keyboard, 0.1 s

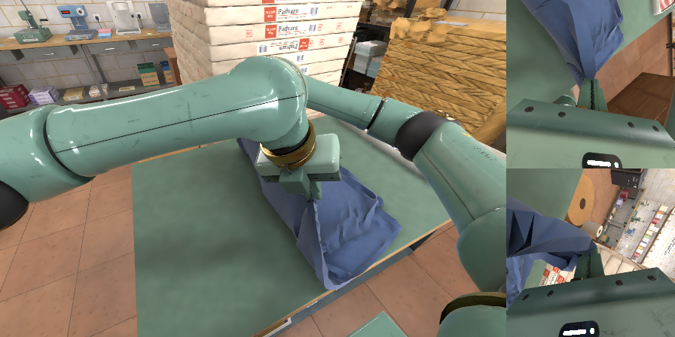R -52 281 607, -63 50 59, -64 -77 -4, 3. L 106 274 243, 44 88 16, 87 -37 -33, 3. Base. Head -25 42. Camera 1364, 0 67 74, 100 0 0

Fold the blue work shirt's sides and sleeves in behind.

R> x2 L> x2
